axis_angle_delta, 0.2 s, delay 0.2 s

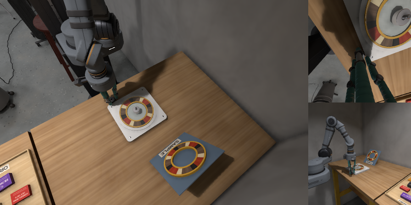R 382 -32 31, 0 0 -100, 94 35 0, 34. Base. Camera 786 -79 681, -37 28 -89, 57 82 2

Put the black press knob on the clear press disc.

position: -0.3 0.0 0.0; gripper: 2.4
base: 0.0 0.0 0.0
